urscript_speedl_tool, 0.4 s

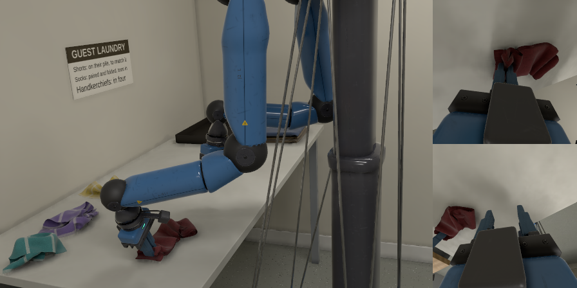R -43 498 1372, -13 99 2, 77 8 63, 53. L -221 576 1091, 19 88 43, 33 -47 82, 7. Base. Camera 601, -2 27 96, 100 8 0

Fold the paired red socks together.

speedl(in_tool([-0.063, -0.086, 0.028, 0.10, -0.10, 0.27]), a=5) # right
rq_move(138) # right
speedl(in_tool([0.007, -0.032, -0.018, 0.47, 0.02, 0.03]), a=5) # left
rq_move(241) # left
set_base([0.000, 0.000, 0.000])
